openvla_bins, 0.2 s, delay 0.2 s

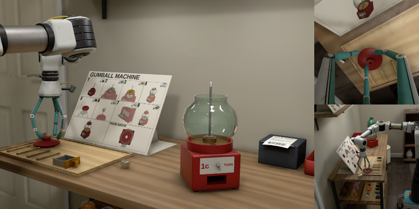R -391 113 1335, -3 99 16, -4 16 -99, 58, tips 0 -35 199, 31 18 200, -31 17 200. Base. Camera 359, 0 -99 -15

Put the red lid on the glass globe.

128 128 128 128 128 128 83 128 128 128 128 128 128 127 129 128 128 128 128
